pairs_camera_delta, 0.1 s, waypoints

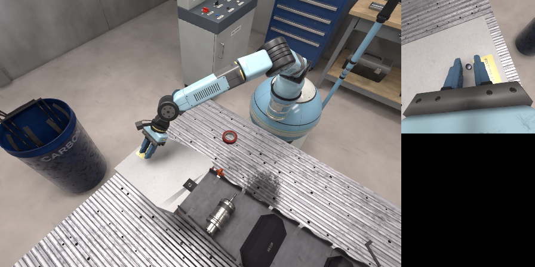R -228 82 915, -48 80 36, -68 -60 43, 26. Camera 836, 0 -58 -81

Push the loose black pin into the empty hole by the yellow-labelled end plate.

position x=-1 y=-1 z=-1 rotation rx=-0.8 ry=-0.3 rz=-0.3 grip=-26
